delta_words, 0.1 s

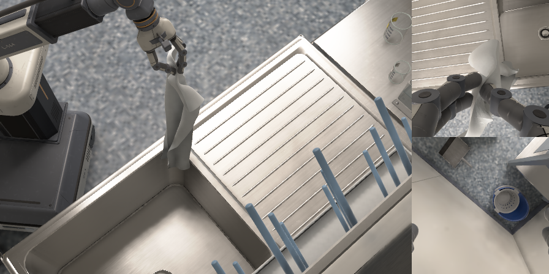R -846 1240 255, 0 100 0, 100 0 -9, 126, tips 0 -75 146, 12 74 147, -12 74 147. L -82 1145 713, 37 89 -27, -84 19 -51, 1, tips 0 8 147, 12 -7 148, -12 -14 146. Camera 2418, 0 91 41, 100 0 0

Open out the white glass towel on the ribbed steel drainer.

R right 0 tipaway 0 L left 33 up 20 away 29 tipaway 1 cw 6 tipright 1 close 1t500490496i500511496m500503499
